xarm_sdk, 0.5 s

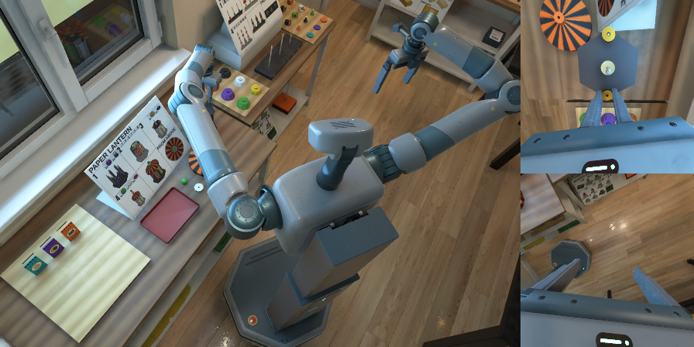R 360 -484 475, 0 0 -100, 0 -100 0, 128. L 785 93 163, 0 0 -100, 74 67 0, 23. Base. Camera -291 456 1490, 42 -28 -87, -41 -91 9
right.set_servo_cartesian([360.1, -483.9, 475.0, -179.8, 0.1, 0.1])
right.set_gripper_position(850)
left.set_servo_cartesian([785.3, 93.5, 163.5, 179.9, 0.2, 131.9])
left.set_gripper_position(155)
base.move(0.0, 0.0, 0.0)

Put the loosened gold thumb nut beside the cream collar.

right.set_servo_cartesian([360.2, -483.6, 475.2, -179.9, 0.1, 0.1])
left.set_servo_cartesian([784.8, 94.2, 162.8, 180.0, 0.1, 115.0])
left.set_gripper_position(229)
base.move(0.0, -0.1, 0.0)
